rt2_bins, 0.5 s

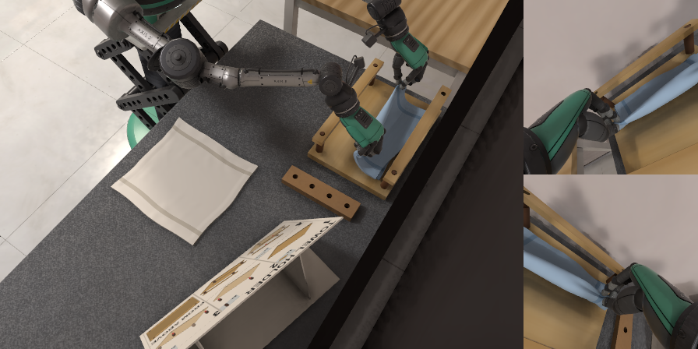R 751 -93 100, 5 0 -100, 100 0 5, 1, tips 15 36 126, 25 51 126, 7 54 126, -10 43 56, -22 42 51. L 737 145 108, 4 0 -100, -100 0 -4, 0, tips 15 -35 125, 25 -50 126, 6 -49 125, -10 -43 56, -22 -42 51. Base. Camera 924 -774 1077, -30 42 -86, 82 57 0

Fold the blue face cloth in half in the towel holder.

0 119 129 112 128 142 128 255 128 128 128 128 128 128 128 128 128 128 128 128 128 128 128 118 128 109 128 142 128 255 128 128 128 128 128 128 128 128 128 128 128 128 128 128 128 128 128 128
